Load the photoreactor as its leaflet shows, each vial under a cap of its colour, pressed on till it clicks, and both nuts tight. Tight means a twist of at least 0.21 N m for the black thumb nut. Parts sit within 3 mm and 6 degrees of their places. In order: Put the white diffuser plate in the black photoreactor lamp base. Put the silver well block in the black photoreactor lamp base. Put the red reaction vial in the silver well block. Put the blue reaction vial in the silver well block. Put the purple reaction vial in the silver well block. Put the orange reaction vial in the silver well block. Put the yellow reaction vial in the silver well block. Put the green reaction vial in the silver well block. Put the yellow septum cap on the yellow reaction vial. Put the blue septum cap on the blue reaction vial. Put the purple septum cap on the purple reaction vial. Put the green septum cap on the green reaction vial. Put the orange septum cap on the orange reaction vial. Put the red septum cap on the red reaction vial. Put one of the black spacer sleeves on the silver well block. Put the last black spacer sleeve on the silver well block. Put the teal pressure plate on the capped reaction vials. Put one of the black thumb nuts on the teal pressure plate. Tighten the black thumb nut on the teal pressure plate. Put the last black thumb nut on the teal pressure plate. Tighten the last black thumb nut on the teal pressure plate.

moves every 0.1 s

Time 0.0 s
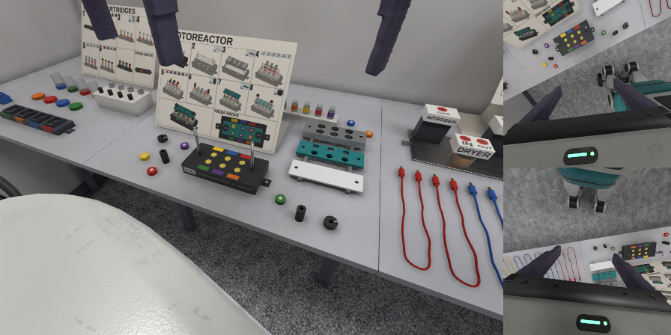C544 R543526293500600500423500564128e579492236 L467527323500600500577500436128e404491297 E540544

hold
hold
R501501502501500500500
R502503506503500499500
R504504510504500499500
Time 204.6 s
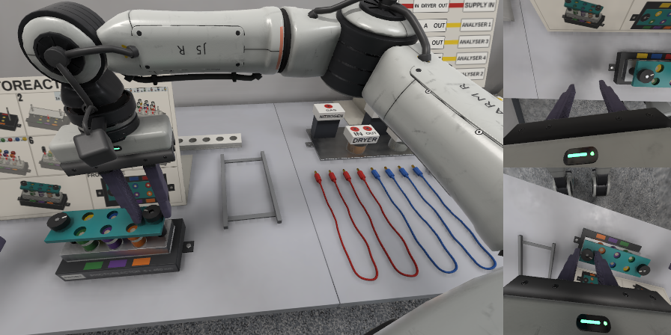C543 R459588309500600500406500466037e533525322 L391592293500600500596500527060e376534220 E475543

R500501499500448500500
R500500500500448500500
R500500501500448500500e499502500
R500500500500451500500
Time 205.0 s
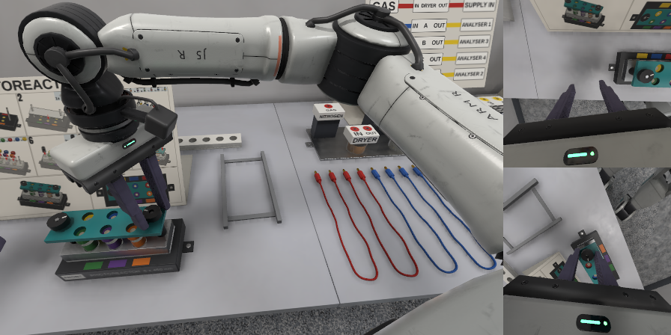C543 R459588309500600499457499410037e533528322 L391592293500600500596500527060e376534220 E475543

R500500500500469500500
L500500500
R500500500
hold
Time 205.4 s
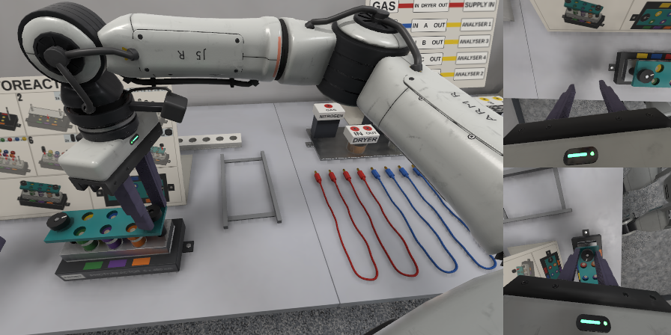C543 R459588309500600499484499401037e533528322 L391592293500600500596500527060e376534220 E475543

R500500500501500500479
R500500500501502500500
R500500500500505500500
R500500500500508500500
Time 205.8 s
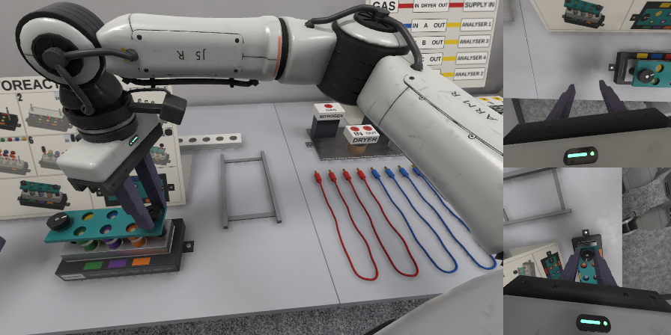C543 R459588309500600500480500402029e533528322 L391592293500600500596500527060e376534220 E475543

R500500500500514500500
R500500500500530500500
R500500500500545500500
R500500500500551500500
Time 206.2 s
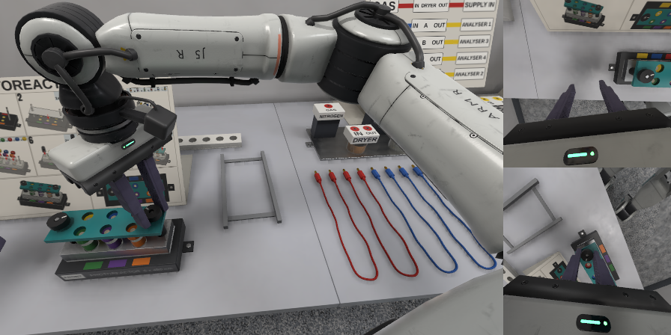C543 R459588309500600500441500419029e533527322 L391592293500600500596500527060e376534220 E475543

R500500500500552500500
R500500500500552500500e502493499
R500500500500552500500
R500500500500552500500
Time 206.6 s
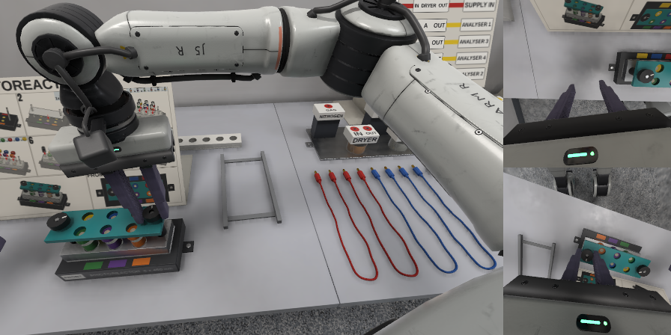C543 R459588309500600500401500484029e533524321 L391592293500600500596500527060e376534220 E475543

R500499500500552500500
R500499500500552500500
R500499500500553500500e500489497
R500499500500553500500
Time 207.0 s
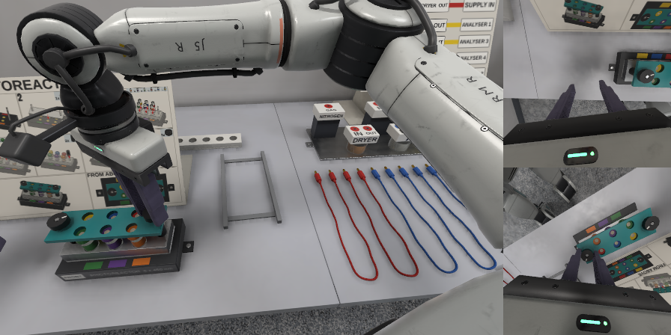C543 R459588309500600500420500559029e533521321 L391592293500600500596500527060e376534220 E475543

R500499500500552500500
R500499500500552500500
R500499500500552500500
R500499500500552500500
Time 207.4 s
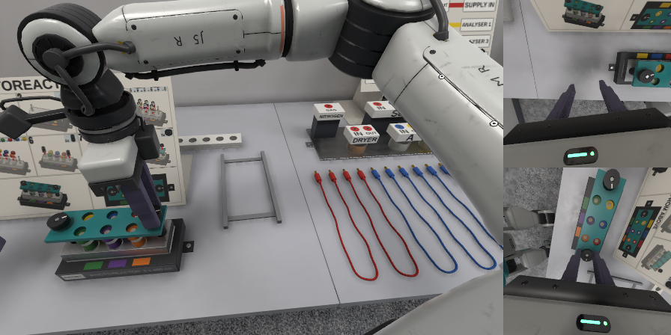C543 R459588309500600500485500599029e534518320 L391592293500600500596500527060e376534220 E475543

R500499501500552500500
R500499501500552500500e499488495
R500499501500552500500
R500499500500553500500
